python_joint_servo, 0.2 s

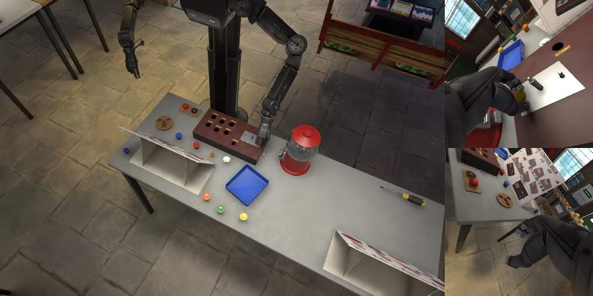R joints -13 63 -12 115 66 -45 -18, 396 -297 953, 0 0 -100, 76 65 0, 50, tips 13 8 104, 20 71 106, 5 71 105, -8 34 56, -18 33 50. L joints 10 73 -47 83 41 -19 45, 436 501 874, 0 0 -100, -98 -18 0, 24, tips 16 -22 103, 20 -59 105, 5 -59 105, -8 -34 48, -18 -35 43. Torso joints 880. Base. Camera 1252 720 2090, -47 -25 -84, -48 88 0
right.servo_j([-0.220, 1.104, -0.201, 2.009, 1.151, -0.780, -0.307])
right.gripper.move(0.050)
right.move_thumb(0.013, 0.008, 0.104)
right.move_index(0.020, 0.071, 0.106)
right.move_middle(0.005, 0.071, 0.105)
right.move_ring(-0.008, 0.034, 0.056)
right.move_little(-0.018, 0.033, 0.050)
left.servo_j([0.170, 1.270, -0.825, 1.447, 0.724, -0.338, 0.787])
left.gripper.move(0.024)
left.move_thumb(0.016, -0.022, 0.103)
left.move_index(0.020, -0.059, 0.105)
left.move_middle(0.005, -0.059, 0.105)
left.move_ring(-0.008, -0.034, 0.048)
left.move_little(-0.018, -0.035, 0.043)
torso.move(0.880)
base.move(0.000, 0.000, 0.000)

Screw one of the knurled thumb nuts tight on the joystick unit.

right.servo_j([-0.217, 1.103, -0.203, 2.008, 1.151, -0.781, -0.307])
right.move_thumb(0.013, 0.007, 0.105)
right.move_middle(0.005, 0.070, 0.105)
left.servo_j([0.035, 1.124, -0.552, 1.536, 0.341, -0.801, 1.368])
left.move_ring(-0.008, -0.035, 0.047)
